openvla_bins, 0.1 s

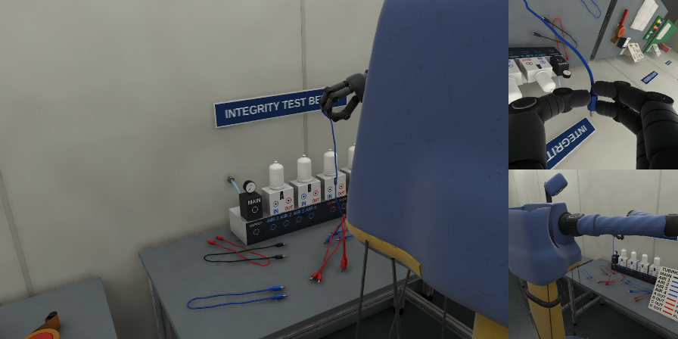R 236 -181 1351, -76 62 18, -52 -43 -74, 4, tips 0 -15 159, 15 9 160, -15 14 160. Base. Camera 799, -6 -94 -32

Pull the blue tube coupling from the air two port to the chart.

121 123 123 126 125 131 0 128 128 128 128 128 128 128 128 128 128 128 128
